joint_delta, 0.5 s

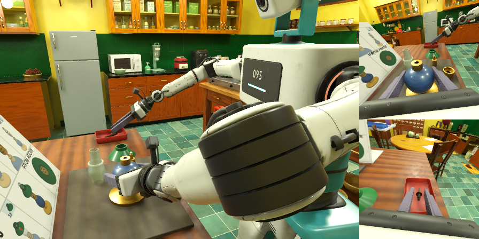R joints 76 82 -102 85 -78 9 -13, 594 -525 49, 82 9 -57, 11 -99 0, 34. L joints 92 31 -127 109 -44 -24 -48, 503 -63 77, 47 -81 -34, -86 -50 0, 85. Torso joints 370. Base. Camera 414 558 435, -12 -94 -31, -99 13 -1

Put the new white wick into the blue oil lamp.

R638475562564371886641500 L500499500500501499499491 B500500500
